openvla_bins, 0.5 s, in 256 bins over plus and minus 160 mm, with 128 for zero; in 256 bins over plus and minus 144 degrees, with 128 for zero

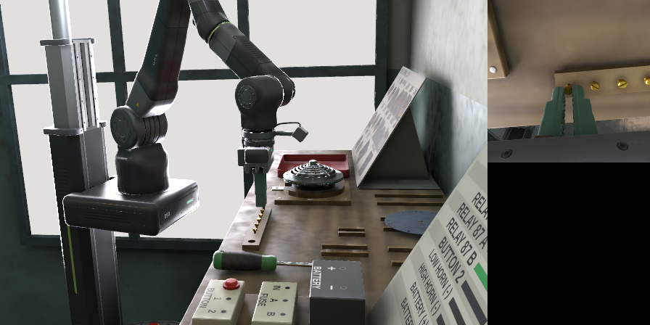R 37 80 1157, 4 97 23, -16 23 -96, 8. Base. Camera 378, -4 -97 -23

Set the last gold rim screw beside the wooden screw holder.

129 130 129 128 128 128 43 128 128 128
